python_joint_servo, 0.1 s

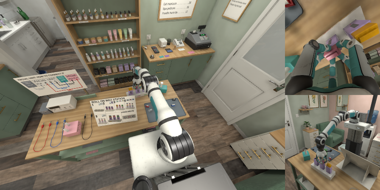R joints -3 79 41 0 63 0, 776 36 144, -4 0 -100, 100 5 -4, 24, tips 0 -20 143, 29 -9 146, 12 16 143, -12 16 143, -28 -9 146. Torso joints 925. Base. Head -14 53. Camera 17 169 1003, 59 -15 -80, -25 -97 0
arm.servo_j([-0.047, 1.373, 0.714, 0.007, 1.095, -0.004])
arm.gripper.move(0.024)
arm.move_thumb(0.000, -0.020, 0.143)
arm.move_index(0.029, -0.009, 0.146)
arm.move_middle(0.012, 0.016, 0.143)
arm.move_ring(-0.012, 0.016, 0.143)
arm.move_little(-0.028, -0.009, 0.146)
torso.move(0.925)
base.move(0.000, 0.000, 0.000)
head.move(-0.249, 0.920)

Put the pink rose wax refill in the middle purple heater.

arm.servo_j([-0.046, 1.368, 0.724, 0.008, 1.089, -0.005])
arm.gripper.move(0.010)
arm.move_thumb(0.000, -0.019, 0.142)
arm.move_index(0.022, -0.007, 0.143)
arm.move_middle(0.012, 0.014, 0.142)
arm.move_ring(-0.012, 0.014, 0.142)
arm.move_little(-0.021, -0.007, 0.143)
